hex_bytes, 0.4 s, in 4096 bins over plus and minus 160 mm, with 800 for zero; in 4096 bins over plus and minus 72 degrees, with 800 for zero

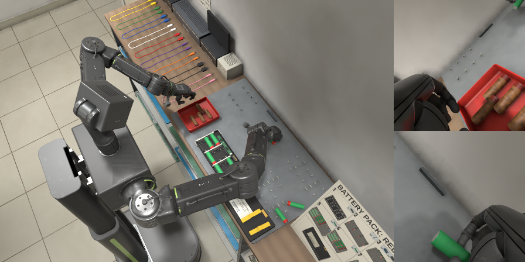R 223 1330 758, 0 100 0, 79 0 61, 7, tips 14 25 90, 15 51 92, 5 37 53, -8 34 48, -18 35 43. L -135 1269 937, 10 99 4, -92 10 -39, 13, tips 14 -21 90, 14 -57 92, 5 -36 62, -9 -34 55, -18 -32 50. Base. Camera 1370, -6 85 52, 100 7 0

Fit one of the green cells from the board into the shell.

8007FC7EE800800800FFF80080080080080080080080080080180B7F4800800800800800800800800800D8A800800800800800800800800800800800800800800800800800800
